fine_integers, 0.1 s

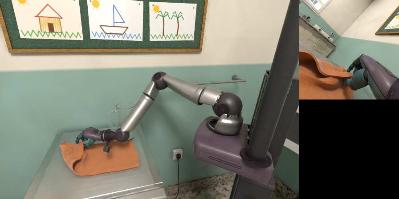R 699 281 50, 66 26 -71, 62 35 71, 9, tips 15 29 124, 15 63 125, 6 43 74, -10 40 66, -22 39 60. Camera 35 695 576, 47 -81 -36, -86 -51 1
69926,28069,4988,13245,21647,8400,905,1519,2923,12414,1516,6310,12542,650,4345,7417,-1000,4032,6577,-2152,3874,5977

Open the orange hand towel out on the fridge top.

69678,27943,5188,13234,21652,8400,431,1520,3271,12414,1614,5823,12542,644,4355,7436,-1006,4034,6583,-2128,3873,5981
